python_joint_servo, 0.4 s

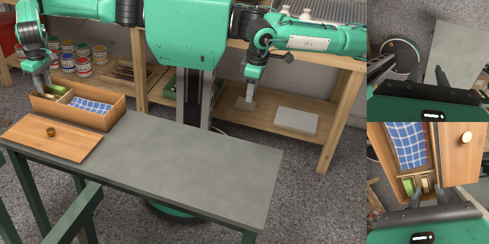R joints 109 85 -103 120 -85 94 -47, 436 -451 113, 0 0 -100, 99 -14 0, 36. L joints 107 67 -87 133 107 -99 -30, 399 280 185, 1 0 -100, 99 -14 1, 41. Torso joints 518. Base. Camera 1366 280 831, -76 -17 -63, -24 97 2
right.servo_j([1.905, 1.487, -1.796, 2.100, -1.491, 1.649, -0.819])
right.gripper.move(0.036)
left.servo_j([1.862, 1.168, -1.514, 2.317, 1.868, -1.725, -0.532])
left.gripper.move(0.041)
torso.move(0.518)
base.move(0.000, 0.000, 0.000)

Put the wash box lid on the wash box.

right.servo_j([1.903, 1.261, -1.830, 1.960, -1.461, 1.582, -0.737])
right.gripper.move(0.052)
left.servo_j([1.862, 1.169, -1.514, 2.318, 1.869, -1.725, -0.532])
